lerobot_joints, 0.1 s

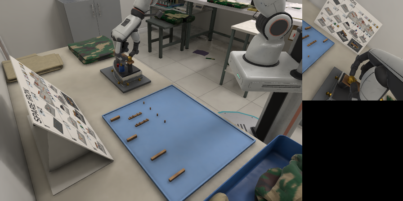R joints 0 28 93 30 42 -80, 720 104 132, 0 0 -100, 76 65 0, 4, tips 16 48 155, 33 84 157, 9 64 98, -14 59 88, -31 58 79. Torso joints 466. Base. Camera 537 955 551, 7 -79 -61, -100 -8 -2
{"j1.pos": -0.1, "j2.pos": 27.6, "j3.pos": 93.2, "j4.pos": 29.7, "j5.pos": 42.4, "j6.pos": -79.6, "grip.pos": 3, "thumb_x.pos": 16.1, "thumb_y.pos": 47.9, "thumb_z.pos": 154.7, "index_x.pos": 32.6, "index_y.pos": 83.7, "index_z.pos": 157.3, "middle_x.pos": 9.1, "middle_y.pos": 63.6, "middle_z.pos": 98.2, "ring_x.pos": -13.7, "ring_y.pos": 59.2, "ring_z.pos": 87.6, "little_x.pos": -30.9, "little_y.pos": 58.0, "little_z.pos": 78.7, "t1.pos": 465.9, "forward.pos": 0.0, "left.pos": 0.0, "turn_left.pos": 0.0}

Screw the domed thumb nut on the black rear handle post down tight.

{"j1.pos": -0.1, "j2.pos": 27.6, "j3.pos": 93.4, "j4.pos": 29.9, "j5.pos": 42.4, "j6.pos": -79.8, "grip.pos": 0, "thumb_x.pos": 24.6, "thumb_y.pos": 52.0, "thumb_z.pos": 152.8, "index_x.pos": 27.7, "index_y.pos": 78.6, "index_z.pos": 154.2, "middle_x.pos": 9.1, "middle_y.pos": 63.6, "middle_z.pos": 98.7, "ring_x.pos": -13.8, "ring_y.pos": 59.2, "ring_z.pos": 87.5, "little_x.pos": -30.7, "little_y.pos": 58.1, "little_z.pos": 78.8, "t1.pos": 465.9, "forward.pos": 0.1, "left.pos": 0.1, "turn_left.pos": 0.0}
